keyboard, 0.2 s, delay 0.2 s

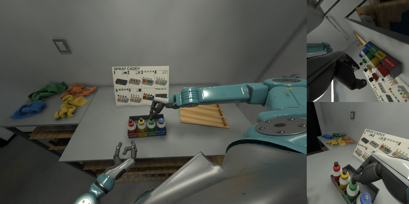R -9 433 344, -49 84 -25, -47 -1 88, 0, tips 14 41 124, 17 50 125, 6 43 70. L -124 474 202, -15 9 98, -99 0 -15, 23, tips 15 -20 124, 15 -74 125, 6 -44 74. Base. Head -32 45. Camera 616, 0 70 71, 100 0 0

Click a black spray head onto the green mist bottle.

R> f5 thumb 1 6 -3 index 1 -5 -3 middle 0 0 2 L> x1
